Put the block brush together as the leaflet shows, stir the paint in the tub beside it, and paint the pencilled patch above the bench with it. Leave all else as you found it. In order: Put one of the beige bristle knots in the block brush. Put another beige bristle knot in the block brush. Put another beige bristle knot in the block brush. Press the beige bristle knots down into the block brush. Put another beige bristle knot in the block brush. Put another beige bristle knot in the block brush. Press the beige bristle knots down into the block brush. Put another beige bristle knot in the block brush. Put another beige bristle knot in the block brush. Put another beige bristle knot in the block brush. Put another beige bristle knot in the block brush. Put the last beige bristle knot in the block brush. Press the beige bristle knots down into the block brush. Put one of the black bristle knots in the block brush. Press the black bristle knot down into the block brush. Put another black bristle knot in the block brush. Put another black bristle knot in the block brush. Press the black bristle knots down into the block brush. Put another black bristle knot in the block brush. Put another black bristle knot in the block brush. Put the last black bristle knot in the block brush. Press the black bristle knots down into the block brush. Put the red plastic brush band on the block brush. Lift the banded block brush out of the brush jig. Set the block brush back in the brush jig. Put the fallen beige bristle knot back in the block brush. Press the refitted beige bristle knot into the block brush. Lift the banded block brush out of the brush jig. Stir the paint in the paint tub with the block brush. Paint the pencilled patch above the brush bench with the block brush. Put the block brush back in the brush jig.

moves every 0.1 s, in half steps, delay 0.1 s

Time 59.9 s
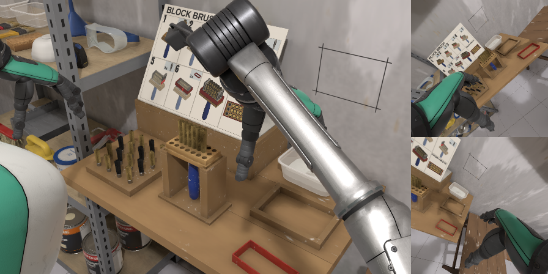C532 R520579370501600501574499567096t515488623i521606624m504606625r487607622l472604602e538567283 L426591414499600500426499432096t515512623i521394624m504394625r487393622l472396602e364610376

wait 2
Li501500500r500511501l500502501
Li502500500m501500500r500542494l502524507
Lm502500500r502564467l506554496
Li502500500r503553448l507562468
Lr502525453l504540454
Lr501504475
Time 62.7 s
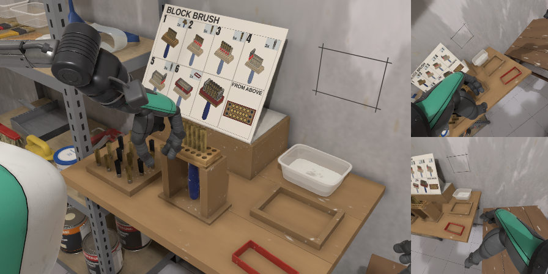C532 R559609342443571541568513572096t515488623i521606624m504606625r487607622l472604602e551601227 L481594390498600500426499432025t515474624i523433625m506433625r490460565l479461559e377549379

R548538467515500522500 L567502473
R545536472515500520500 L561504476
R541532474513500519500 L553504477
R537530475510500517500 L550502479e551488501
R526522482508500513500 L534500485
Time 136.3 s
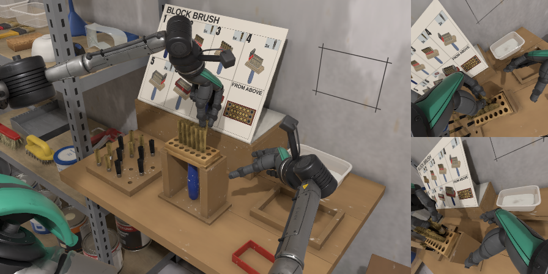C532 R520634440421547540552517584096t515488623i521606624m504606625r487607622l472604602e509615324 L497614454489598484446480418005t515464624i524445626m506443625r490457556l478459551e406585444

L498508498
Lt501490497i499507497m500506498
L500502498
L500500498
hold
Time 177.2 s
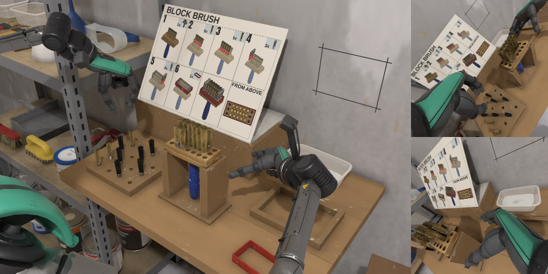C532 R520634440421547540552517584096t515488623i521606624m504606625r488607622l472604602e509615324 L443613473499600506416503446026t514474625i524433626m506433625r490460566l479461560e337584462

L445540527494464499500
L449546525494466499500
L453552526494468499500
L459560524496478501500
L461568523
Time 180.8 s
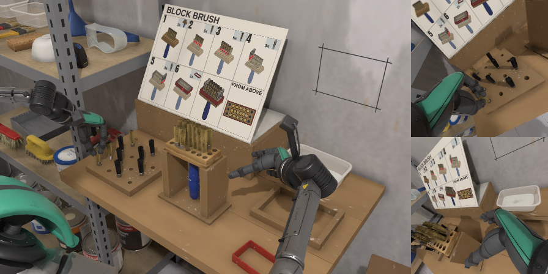C532 R520634440421547540552517584096t515488623i521606624m504606625r488607622l472604602e509615324 L423653484500600500437500422004t515463624i524447625m507441625r490460558l479460552e322593455

L500472498
L500460498r499499499l500499499
L502448498
L503440496
L511430491m499507497r500498499
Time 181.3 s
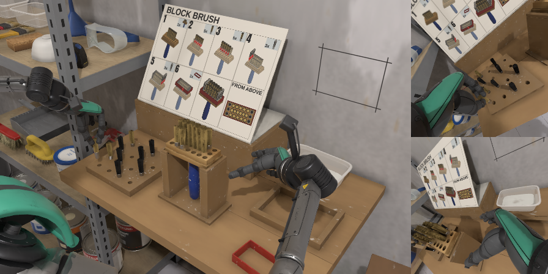C532 R520634440421547540552517584096t515488623i521606624m504606625r488607622l472604602e509615324 L423643484500600500438500422004t515463624i524447625m507441625r490458556l478459551e321591455

L518424484e517478510
L529422474
L536426467500502502500
L544434464502514502500
L548440463504528501500
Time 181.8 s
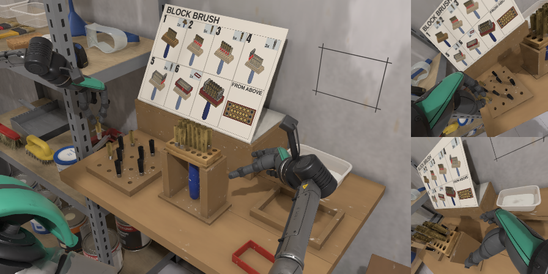C532 R520634440421547540552517584096t515488623i521606624m504606625r488607622l472604602e509615324 L429624478499600501436500423003t515463624i524447625m506441625r490457556l478459551e327587458

L549448459506536501500
L551456455506538503500
L552460451506538501500
L556464450506536501500e548484512
L560468452506536501500
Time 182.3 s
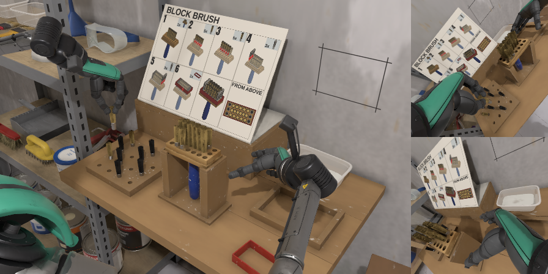C532 R520634440421547540552517584096t515488623i521606624m504606625r488607622l472604602e509615324 L444610465499600507413503450003t515463624i524447625m506441625r490457556l478459551e341583462

L564472449506536501500
L564476449506538501500
L564478449506538501500
L566486449506536501500
L566492449506536499500e564492498
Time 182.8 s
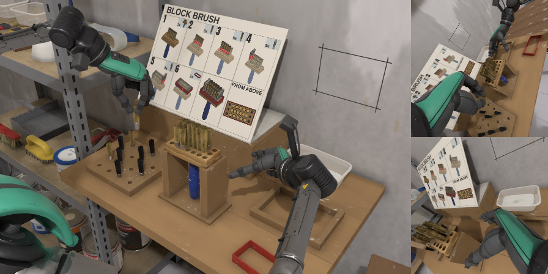C532 R520634440421547540552517584096t515488623i521606624m504606625r488607622l472604602e509615324 L461605452500599513402502482003t515463624i524447625m506441625r490457556l478459551e358581464

L566498451506536499500
L567502455506536501500
L565510461506536501500
L562516468504534501500
L553524487504530499500
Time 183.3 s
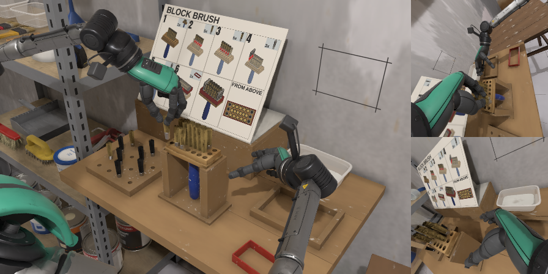C532 R520634440421547540552517584096t515488623i521606624m504606625r488607622l472604602e509615324 L478606441503598518401501515003t515463624i524447625m506441625r490457556l478459551e375581461

L541530505504526499500
L524528517
L513522521502506500500
L504514518
L502508512500500498500
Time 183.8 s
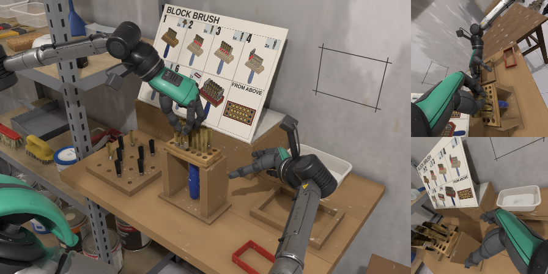C532 R520634440421547540552517584096t515488623i521606624m504606625r488607622l472604602e509615324 L485613444505598520404500527003t515463624i524447625m506441625r490457556l478459551e380585460

L501504504
hold
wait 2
L500500498
L499502496
L501504496
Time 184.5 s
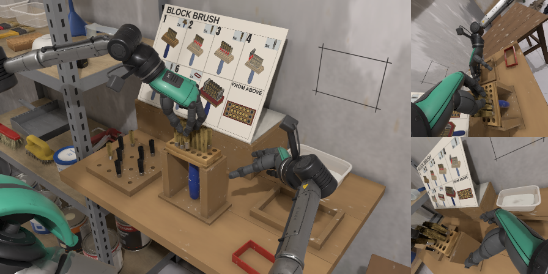C532 R520634440421547540552517584096t515488623i521606624m504606625r487607622l472604602e509615324 L485613445506598519404501527003t515463624i524447625m506441625r490457556l478459551e379585460

L502504500i499504499m500508497e500494500
L500506502
L500506502
L500508500
L500506500t501491497m500507496
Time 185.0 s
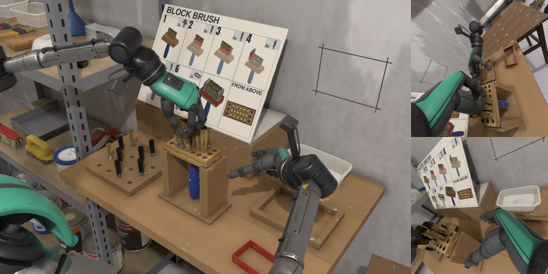C532 R520634440421547540552517584096t515488623i521606624m504606625r488607622l472604602e509615324 L486615445506598519404501527003t516463624i524447626m506441625r490457556l478459551e379585460

Lt501493498i499503499m500506497
L500500500
Lt501492498
hold
Lt501494498i499502499m500504498
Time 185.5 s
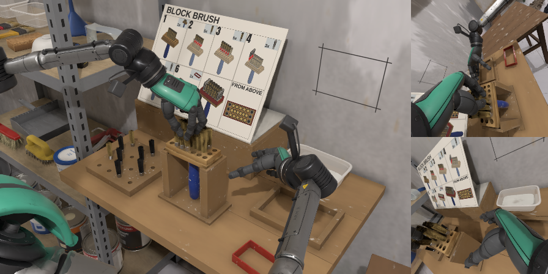C532 R520634440421547540552517584096t515488623i521606624m504606625r488607622l472604602e509615324 L486616445506598519404501527004t516463624i524447626m506441625r490457556l478459551e379585460

Lt500498500i500501500m500501500
Lt500501500i500499500m500499500
Lt500501500i500499500m500499500
Lt500502500i500498500m500498500
Lt500502500i500497500m500498500
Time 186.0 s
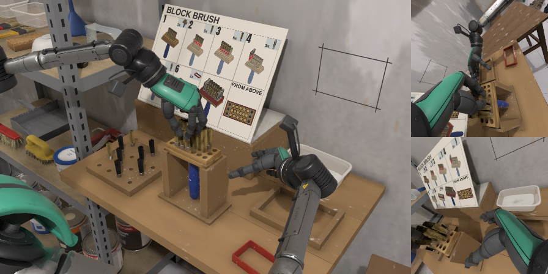C532 R520634440421547540552517584096t515488623i521606624m504606625r488607622l472604602e509615324 L486616445506598519404501527007t516465625i524446626m506440625r490457556l478459551e379585460

Li500497500m500498500
Li500498500m500498500
Lm500498500
Lm500498500
L500498500m500498500
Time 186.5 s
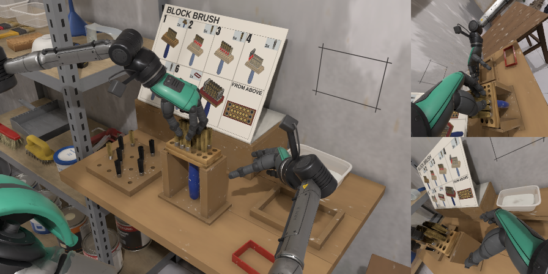C532 R520634440421547540552517584096t515488623i521606624m504606625r488607622l472604602e509615324 L486616445506598519404501527011t516467625i524443626m506438625r490457556l478459551e379585460

L500494500
L500488498
L500482498
L500478498i500498500m500501500r500501502l500501501
L500484498i500496500m500502501r500503503l501503503
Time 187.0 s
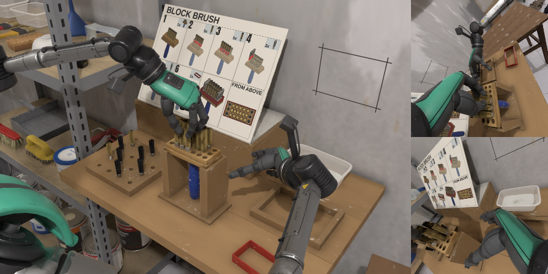C532 R520634440421547540552517584096t515488623i521606624m504606625r488607622l472604602e509615324 L486613445506598519404501527012t516467625i524443626m506437625r490457556l478459551e380584460

Lm500503501r500501505l500502505
Lm500502500r500501503
Lr500499505l500500503
L498498500r500501505l500499503
L498490500r500501505
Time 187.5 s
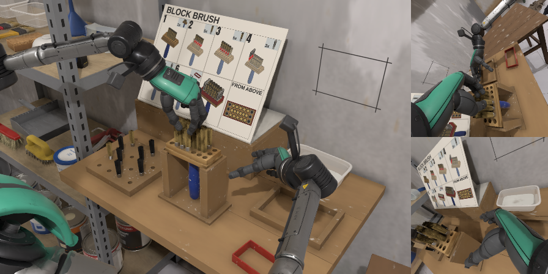C532 R520634440421547540552517584096t515488623i521606624m504606625r488607622l472604602e509615324 L486612444506598519404501527012t516467625i524439626m506439625r490459562l478461556e380584460

L494482503500498500500t499502500i500498500m500498500l501500502
L478480517498486500500t499507500i500493500m500493500
L458486534496474499500
L445490545494466499500l500500501
L440492548494464499500
